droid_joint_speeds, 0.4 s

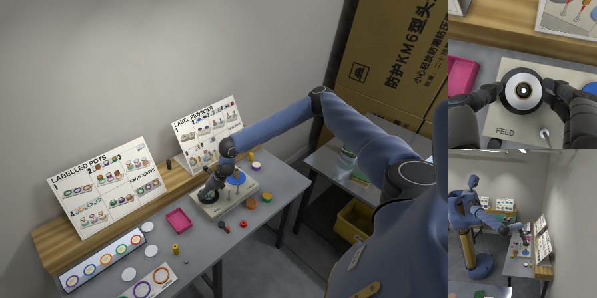R joints 77 59 -101 108 -57 -35 -125, 771 -404 94, 42 -10 -90, -23 -97 0, 76, tips 0 -50 176, 15 48 178, -15 49 178. Torso joints 838. Base. Camera 279 354 1155, 35 -67 -66, -88 -47 0

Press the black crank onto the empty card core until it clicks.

[0.02, 0.01, 0.01, 0.03, -0.04, 0.00, 0.03, 0.49, 0.000, 0.000, 0.000, 0.000, 0.000, 0.000, 0.000, 0.000, 0.000, 0.000, 0.000, 0.000, 0.000]
